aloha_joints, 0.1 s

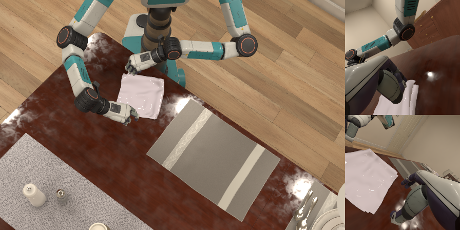R joints 42 42 -21 83 92 -85 -59, 548 -237 59, 0 20 -98, 24 95 19, 76, tips 15 2 122, 24 93 122, 6 92 123, -9 31 78, -19 32 71. L joints 61 22 -84 120 47 -42 12, 330 -186 57, 3 -34 -94, -8 94 -34, 0, tips 21 -45 80, 18 -49 119, 6 -36 87, -9 -32 78, -20 -32 71. Torso joints 321. Camera 1191 -333 1557, -38 18 -91, 17 98 12
[1.066, 0.384, -1.467, 2.090, 0.827, -0.739, 0.211, 0.00, 0.021, -0.045, 0.080, 0.018, -0.049, 0.119, 0.006, -0.036, 0.087, -0.009, -0.032, 0.078, -0.020, -0.032, 0.071, 0.730, 0.729, -0.365, 1.454, 1.603, -1.481, -1.037, 0.81, 0.015, 0.002, 0.122, 0.024, 0.093, 0.122, 0.006, 0.092, 0.123, -0.009, 0.031, 0.078, -0.019, 0.032, 0.071, 0.321]

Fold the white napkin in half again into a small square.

[1.066, 0.384, -1.467, 2.090, 0.827, -0.738, 0.211, 0.00, 0.021, -0.045, 0.079, 0.018, -0.049, 0.120, 0.007, -0.037, 0.088, -0.008, -0.031, 0.078, -0.020, -0.032, 0.071, 0.741, 0.745, -0.383, 1.451, 1.602, -1.523, -1.010, 0.61, 0.015, 0.013, 0.122, 0.024, 0.083, 0.123, 0.006, 0.081, 0.123, -0.009, 0.031, 0.079, -0.018, 0.032, 0.071, 0.321]
